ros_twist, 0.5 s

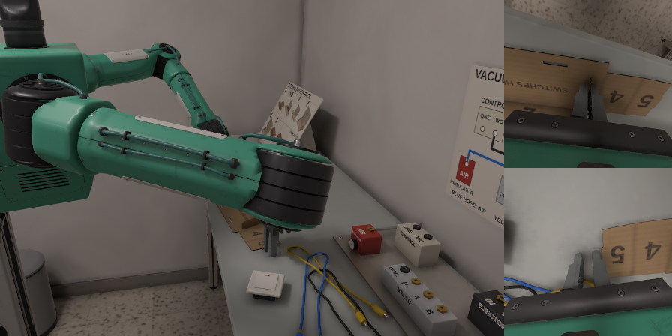R 504 -211 12, 0 0 -100, 4 100 0, 14. L 520 117 16, 21 -2 -98, 12 99 0, 3. Base. Camera 117 -922 541, 40 84 -36, 91 -42 1

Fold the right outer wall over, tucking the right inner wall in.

right_twist: {linear: {x: 0.000, y: 0.017, z: 0.018}, angular: {x: -0.01, y: -0.16, z: 0.01}}
right_gripper: {position: 0.014}
left_twist: {linear: {x: 0.000, y: -0.001, z: 0.000}, angular: {x: 0.00, y: 0.00, z: 0.00}}
left_gripper: {position: 0.005}
cmd_vel: {linear: {x: 0.000, y: 0.000}, angular: {z: -0.002}}
